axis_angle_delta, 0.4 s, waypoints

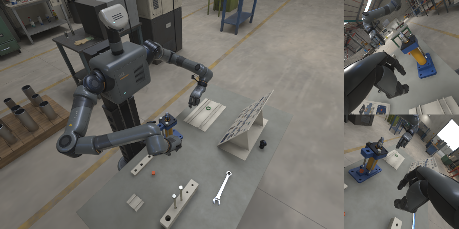R 501 -139 1042, -2 6 -100, -6 100 7, 14, tips 17 25 123, 25 67 124, 6 44 75, -13 40 66. L 360 256 976, 5 -27 -96, -15 95 -27, 14, tips 16 -25 123, 25 -67 125, 6 -44 75, -13 -40 67. Base. Camera 884 -540 1839, -48 53 -70, 78 63 -6

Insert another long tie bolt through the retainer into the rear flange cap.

right position: 9.0 -6.7 0.0; rotation: -0.01 0.00 -1.00 25.6; gripper: 1.4; thumb: 0.0 0.0 0.0; index: 0.0 -0.1 0.0; middle: 0.0 0.0 0.0; ring: 0.0 0.0 0.0
left position: 0.0 0.0 0.0; gripper: 1.4; thumb: 0.0 0.0 0.0; index: 0.0 0.0 0.0; middle: 0.0 -0.1 0.0; ring: 0.0 0.0 0.0
base: 0.0 0.0 0.0
